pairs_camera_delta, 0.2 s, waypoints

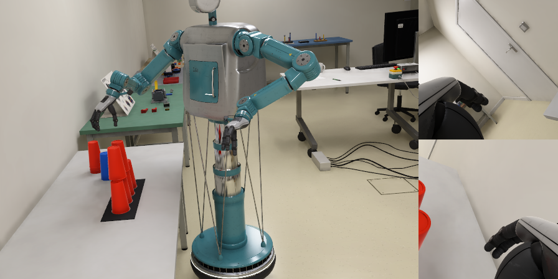R -468 -62 1976, 7 95 30, -78 24 -58, 72, tips 15 3 125, 21 90 126, 4 90 125. L 77 39 1613, -12 98 -18, 36 21 91, 96, tips 15 12 123, 21 -106 124, 4 -106 125. Base. Camera 826, -7 -95 -30

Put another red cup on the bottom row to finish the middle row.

R: position x=-26 y=+2 z=+50 rotation rx=+0.3 ry=+4.3 rz=+1.4 grip=+1 thumb thumb_x=+0 thumb_y=-1 thumb_z=+0 index index_x=+0 index_y=+0 index_z=+0 middle middle_x=+0 middle_y=+0 middle_z=+0 | L: position x=+0 y=+0 z=+0 rotation rx=+0.0 ry=+0.0 rz=+0.0 | base forward=+0 left=+0 turn_left=+0.0
